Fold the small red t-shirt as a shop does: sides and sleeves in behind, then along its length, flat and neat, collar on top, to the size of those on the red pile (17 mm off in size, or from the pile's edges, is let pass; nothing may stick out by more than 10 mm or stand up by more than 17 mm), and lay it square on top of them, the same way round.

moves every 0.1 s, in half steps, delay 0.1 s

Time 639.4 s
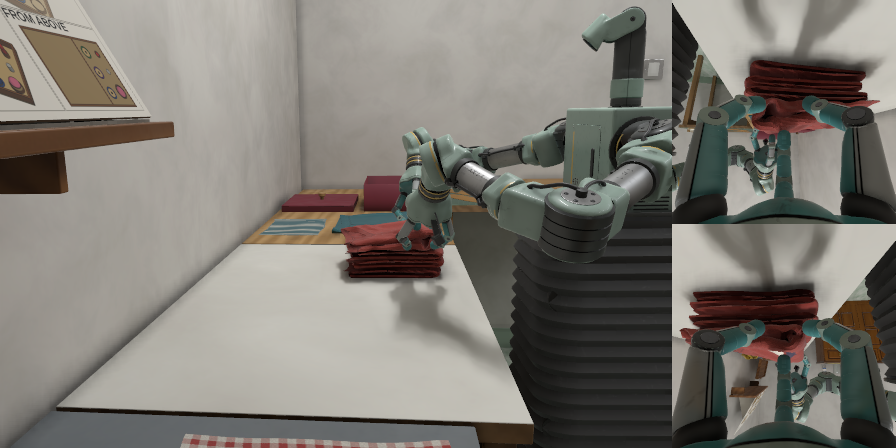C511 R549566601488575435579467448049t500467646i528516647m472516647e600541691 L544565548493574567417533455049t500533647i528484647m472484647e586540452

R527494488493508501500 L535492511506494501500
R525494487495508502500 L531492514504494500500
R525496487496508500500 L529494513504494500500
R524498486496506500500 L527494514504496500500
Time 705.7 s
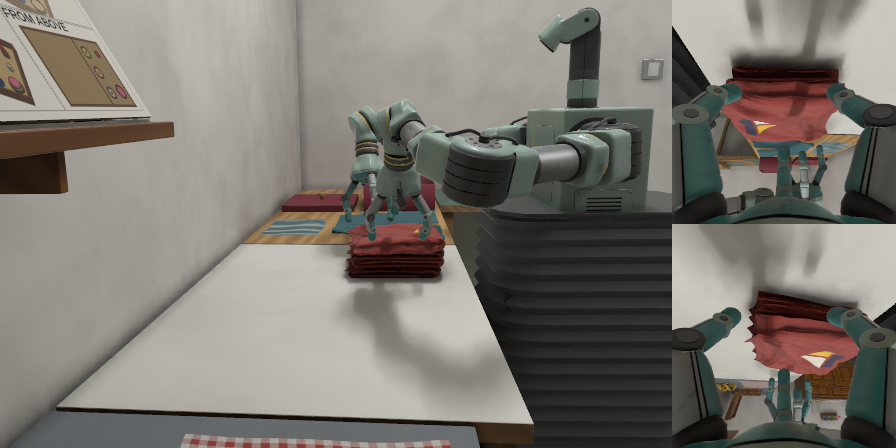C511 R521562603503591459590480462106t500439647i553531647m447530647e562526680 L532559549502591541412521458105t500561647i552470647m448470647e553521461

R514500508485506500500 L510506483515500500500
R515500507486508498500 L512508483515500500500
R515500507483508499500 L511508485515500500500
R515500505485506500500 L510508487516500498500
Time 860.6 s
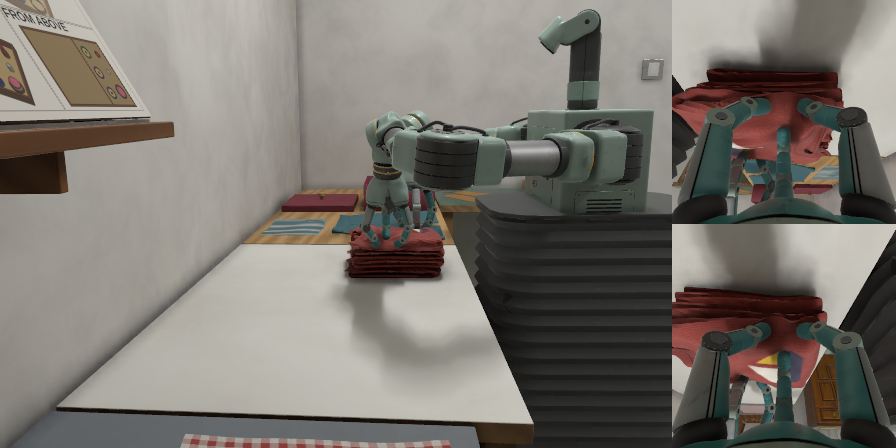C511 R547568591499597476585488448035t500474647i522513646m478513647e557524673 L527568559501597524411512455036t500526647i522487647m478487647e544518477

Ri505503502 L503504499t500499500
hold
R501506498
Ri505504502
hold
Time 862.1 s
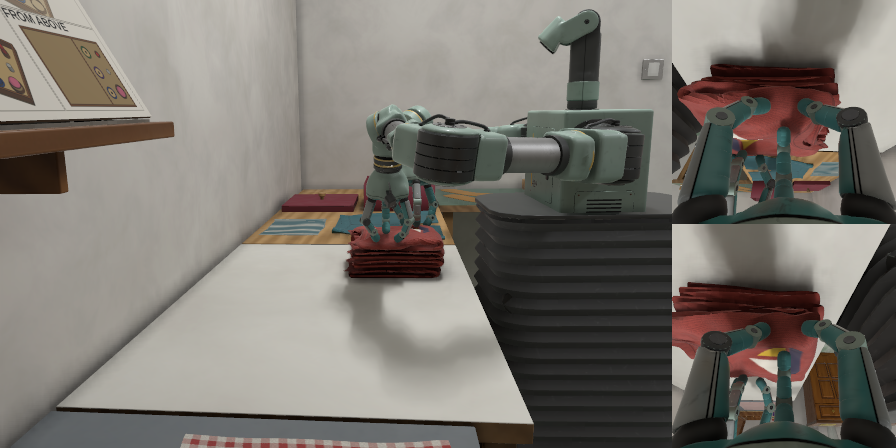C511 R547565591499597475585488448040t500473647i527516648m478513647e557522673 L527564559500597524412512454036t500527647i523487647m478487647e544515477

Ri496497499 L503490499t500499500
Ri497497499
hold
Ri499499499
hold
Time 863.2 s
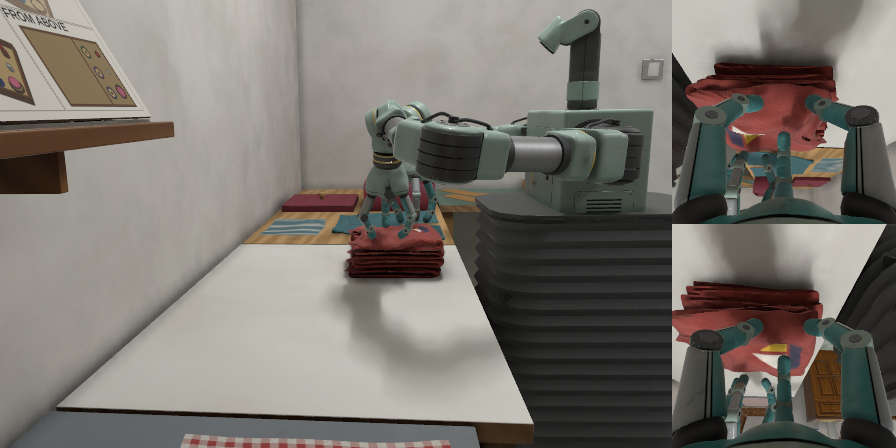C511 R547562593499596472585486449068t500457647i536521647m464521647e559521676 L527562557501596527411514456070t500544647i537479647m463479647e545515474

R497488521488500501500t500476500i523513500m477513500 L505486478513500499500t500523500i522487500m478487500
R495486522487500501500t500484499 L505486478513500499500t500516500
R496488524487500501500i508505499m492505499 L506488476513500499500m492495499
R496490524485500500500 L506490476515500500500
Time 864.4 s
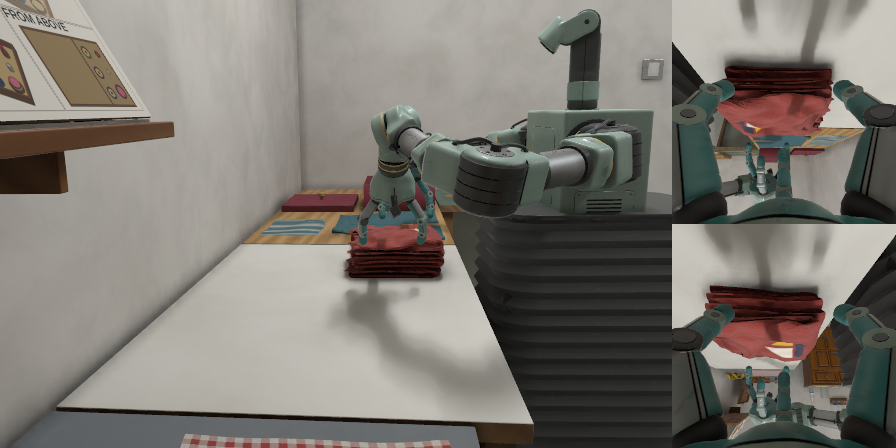C511 R543559603498587450585475454120t500432647i559534646m441534647e573532691 L528560547502587550412525460120t500568647i559466647m441466647e556524457

R490506526481500503500 L507506475521500498500
R490508526482500501500 L505508474520500500500
R491508525482500501500 L505510474518500499500
R491512525482500501500 L504510476518500499500
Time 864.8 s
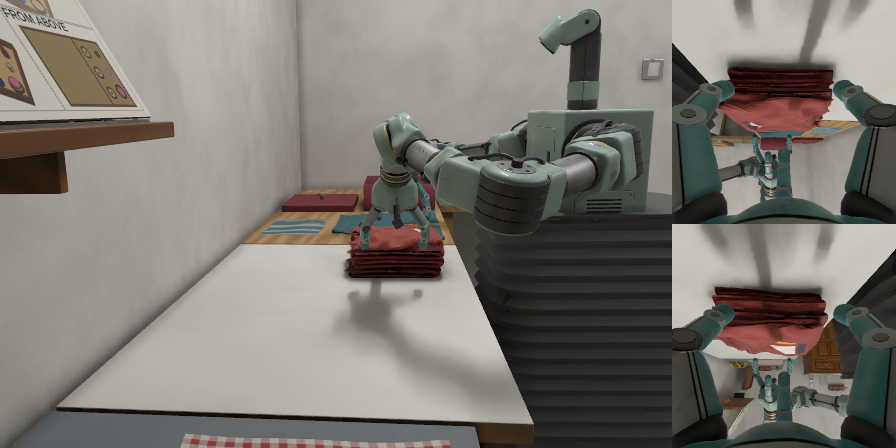C511 R541561607498581441585470456120t500432647i559534646m441534647e581538696 L529561543503580559412530463120t500568647i559466647m441466647e563530450

R492512523482500501500 L505512478518500499500
R492514523484500502500 L504512480517500501500
R492514523484500502500 L504514480515500500500
R492514518486500502500 L504514480515500500500
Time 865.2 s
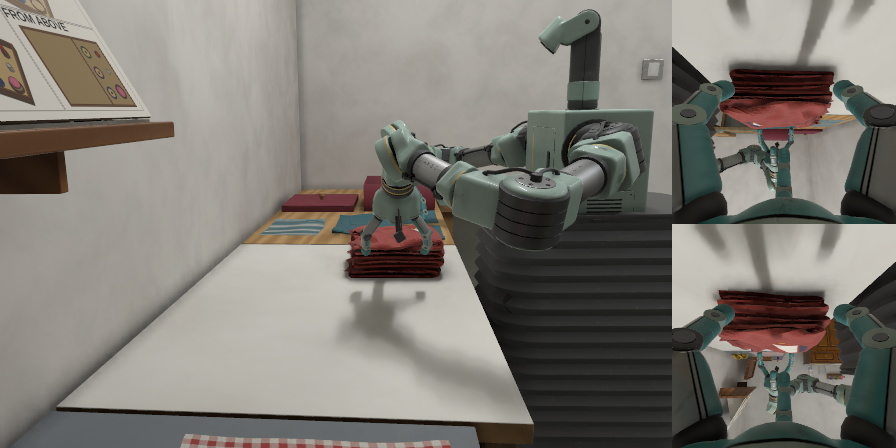C511 R540563611497575434585467459120t500432647i559534646m441534647e587542698 L529563540503575566412533466120t500568647i559466647m441466647e569534445

R492514518487500501500 L506514483513500499500
R493514515487500501500 L505514485513500499500
R494514513489500500500 L504514486512500499500
R497512512489500500500 L503514488512500499500
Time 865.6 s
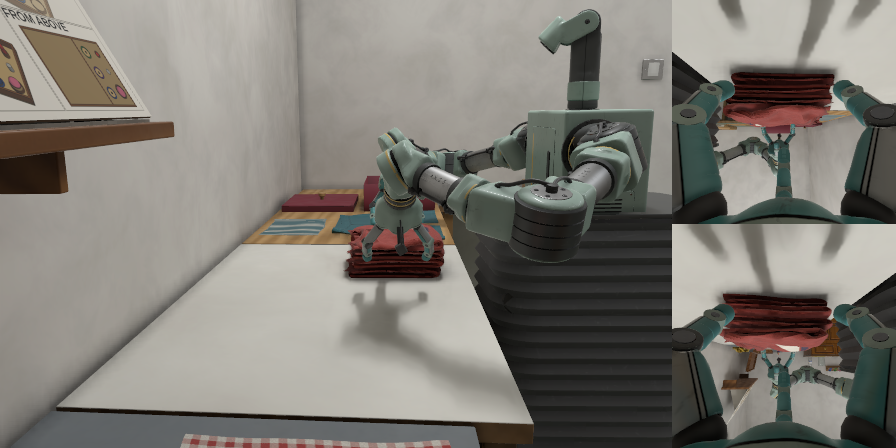C511 R538565613497570429585464462120t500432647i559534646m441534647e590545700 L530565537503570572412536469120t500568647i559466647m441466647e573538443

R495510511491500500500 L502510490
R499508508 L503508493506500501500
hold
hold
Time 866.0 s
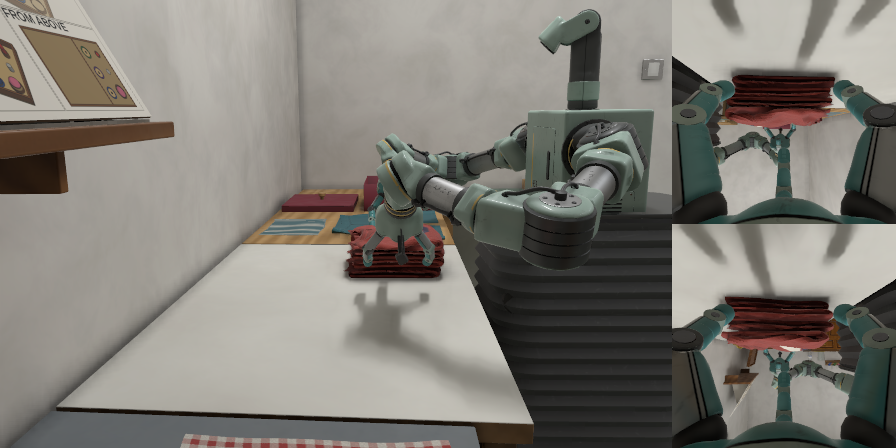C511 R538567614497567426585463463120t500432647i559534646m441534647e592547700 L530567536503567574412537470120t500568647i559466647m441466647e575539442

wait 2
R502494496504502500500t500506500i495497500m504498500 L501494503496500500500t500495500i493504500m507504500
R502490495506502501500 L503490503491500500500i492505500m509505500
R503484493511500500500i495497500m504498500 L503484508487498501500i496503500m504503500
R503482493513500499500i495497500m504497500 L503482508485498500500i497502500m504502500
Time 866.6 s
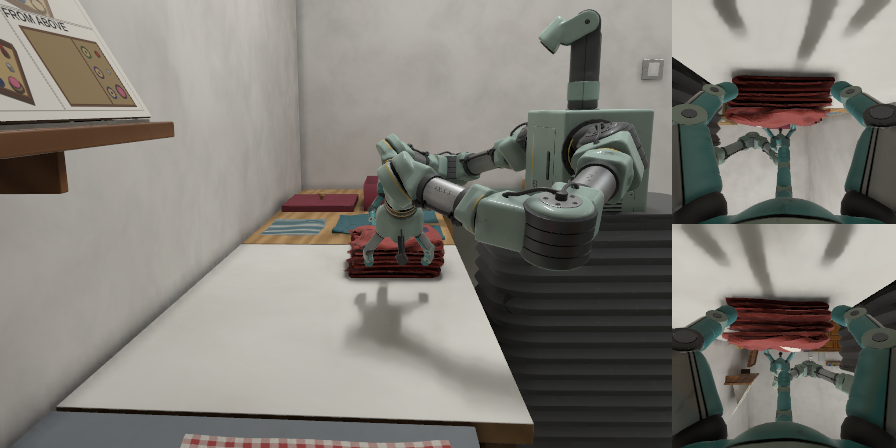C511 R538567614497568427585463462112t500436647i555532646m444533647e592546700 L530567536503568573412537470110t500564647i554469647m446469647e575539442

R504480491518500499500t500501500m504497500 L504480511483498499500t500499500i498501500
R503478488520500500500t500501500m504498500 L503478512483500499500t500498500
R504476486522500499500t500503500m503499500 L503476512480500500500t500496500
R504476486522500499500t500502500m501500500 L502476514478500501500t500498500i497502500m503502500
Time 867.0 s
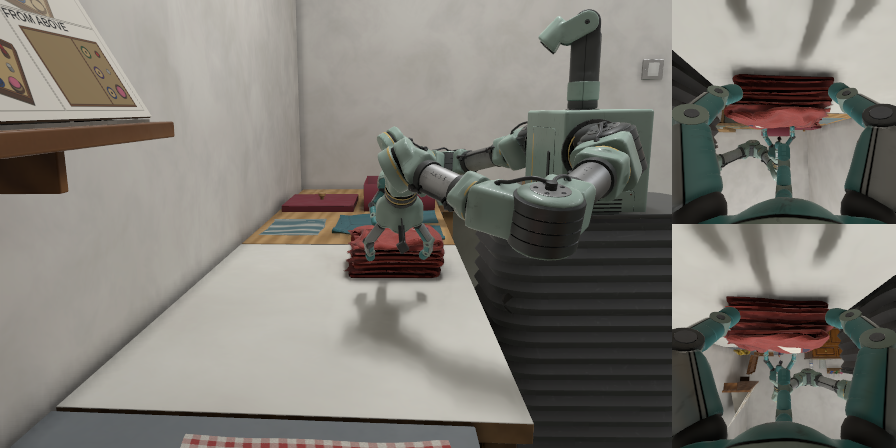C511 R538564613497575433585467459104t500438646i551529646m449530647e587542698 L530564538503574567413534466103t500562647i551471647m449471647e570534444

R504476486524500500500t500505500i492496500m507496500 L502474514475498502500t500492500i489506500m511507500
R505476485524500500500t500502500i499500500m500499500 L502474516473498501500t500498500i497502500m503502500
R504476482527500499500t500504500i494497500m506496500 L503474519473498501500i503499500m497498500
R504476482527500499500t500499500i503502500m497501500 L503476519471498500500i506497500
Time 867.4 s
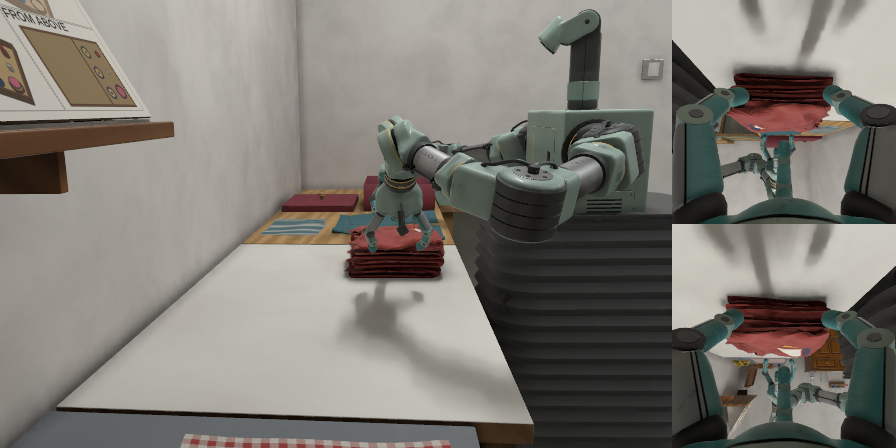C511 R538561611497581442585471456095t500442646i547527646m452528647e582538696 L530561540502581558413530462089t500556647i544474647m456475647e565530447

R504476482529500500500t500499500 L504478521471498500500
R504478480529500500500i504502500 L504478521470498500500
R506478481529500500500 L503480523470496500500
R507480479529500498500 L503480523470496500500
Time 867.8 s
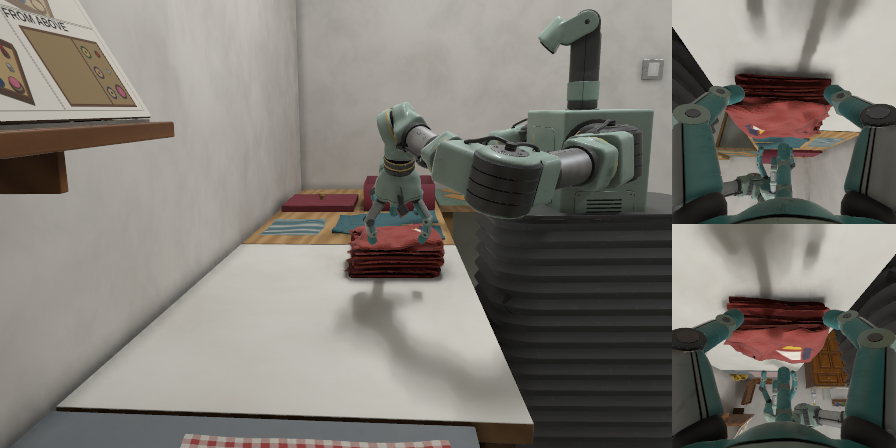C511 R539558609498590456585478451099t500442646i550529647m450528647e572528691 L530558543502590544413523456099t500558647i550472647m450471647e557520456

R507482479529500498500 L503482523471496500500
R505482478529500498500 L503482523471496500500
R506484476529500500500 L505484524471496500500
R505484478529500500500 L505484524473496501500
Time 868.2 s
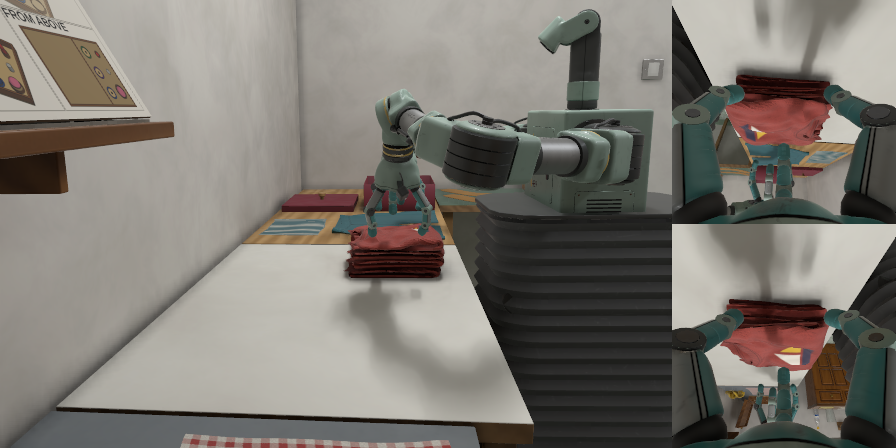C511 R539556606499595470584485448100t500442647i550529647m450529647e565519684 L530556546501596529414516451099t500558647i550471647m450471647e551511464

R505486478527500499500 L504486526473496501500
R507488479524500500500 L503488523476496500500
R507490479522500499500 L501490522476496500500
R506490481522500499500 L502490521478496501500
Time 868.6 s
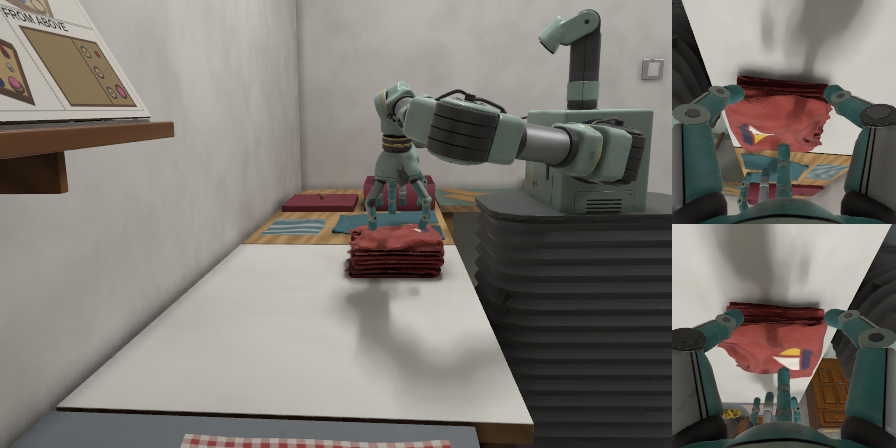C511 R540554603499599484584492447100t500442647i550529647m450529647e560511677 L531554549501599516415509448099t500558647i550471647m450471647e547504473

R506490483520500500500 L502490521479498502500
R505492485520500500500 L503492519482498501500
R507494485515500500500 L503494517485498500500
R506494487513500499500 L504496515487498501500
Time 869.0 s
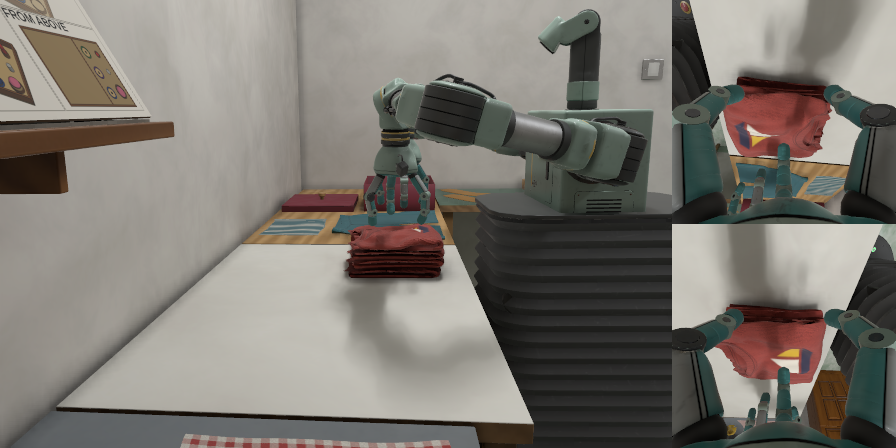C511 R541553601500600495584497446100t500442647i550529647m450529647e557505670 L531553552500600505416503446099t500558647i550471647m450471647e545498481

R504496491509500500500
hold
hold
hold
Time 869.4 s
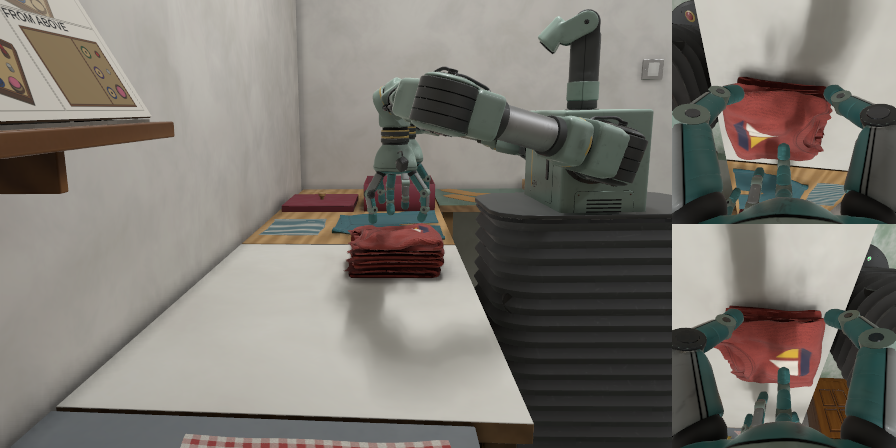C511 R541553599500600500584500446100t500442647i550529647m450529647e556503668 L531553553500600500416500445099t500558647i550471647m450471647e544496484

R503498497t500506500i496498500m504498500 L501498503t500494500i497502500m503502500
R504498495497500501500t500514500i490494500m511494500 L501498507502498501500t500487500i490506500m510506500
R505500494496500500500i490494500 L500498509m510506500
R505502494i490494500m511494500 L501498512504498500500i491505500m509506500
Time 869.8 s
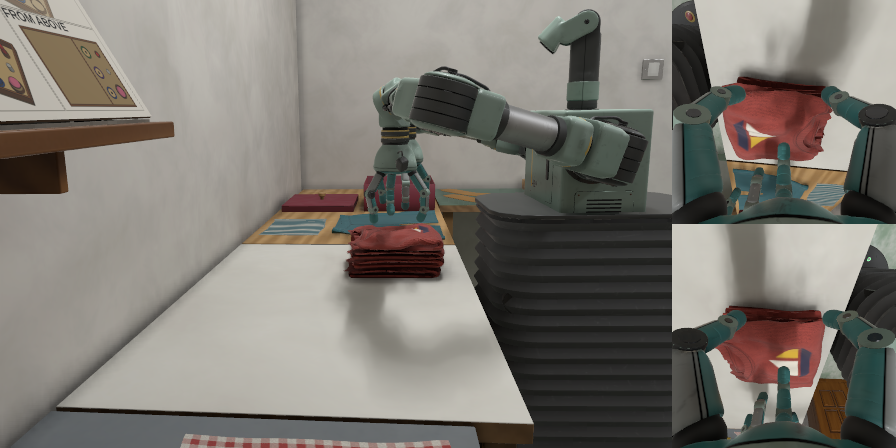C511 R541553599500600500584500446091t500448647i547527647m453527647e555503667 L531553554500600500416500445091t500552647i547473647m453473647e544496485

R508502492494500499500t500509500i490494500m511494500 L501500513504498500500t500496500m504503500
R508502492t500511500i490494500m511494500 L500500515506498501500t500497499i496502499m503502499
R509504491493500501500t500512500i490494500m511494500 L499502517506498501500t500490498i489506498m511506498
R509504491493500501500t500512500i490494500m511494500 L500502520506498501500t500500499i499500500m501500500
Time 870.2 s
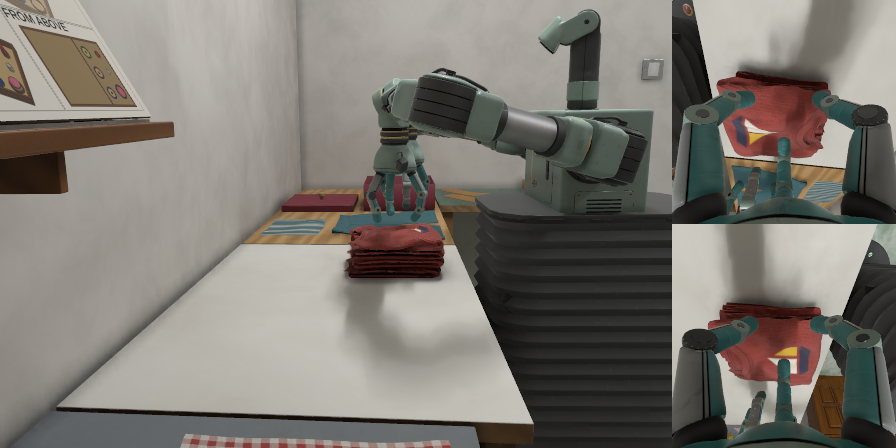C511 R542554598500600497584498446058t500463647i533519647m468518647e555504668 L530554556500600503417501444071t500543647i538479646m462478646e543497486

R509504489491500500500t500502499i497498499m503498499 L500502520508498501500
R509504489491500500500t500509497i488493496m512493496 L499502522508496501500t500505501
R509504489491500500500t500504500i496498500m503498500 L500502520508496501500
R510506487491500500500t500508498i491495497m510495497 L501504522508496501500
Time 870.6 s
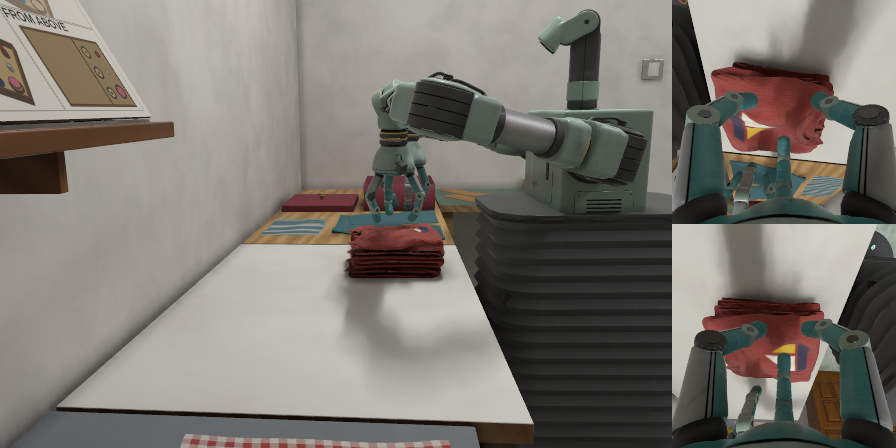C511 R543555596500600492584496446036t500473645i523513645m478512645e555507669 L530554559499600506418503443070t500544646i537479647m463478646e543499487

R510506487491500500500t500499502i502501502m498501502 L501504522508496501500
R511506485491500500500t500503500i495497499m505497499 L501504522508498501500
R510506487491500500500t500509497i488493495m511493495 L501504522508498501500
R508506486491500500500t500499500i502501501m497502501 L499504522508498501500
